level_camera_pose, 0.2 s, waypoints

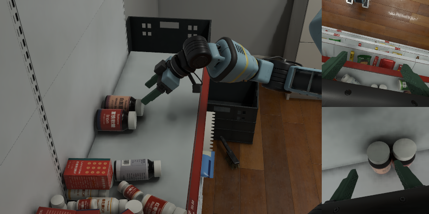R -59 720 975, -70 71 8, -11 0 -99, 75. L 174 578 239, 0 100 0, -15 0 -99, 110. Camera 806, -2 62 78, 100 3 0
R485680494430571508489500401075 L544644310500600500485500401110

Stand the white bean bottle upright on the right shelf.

R480680495430571508488500401075
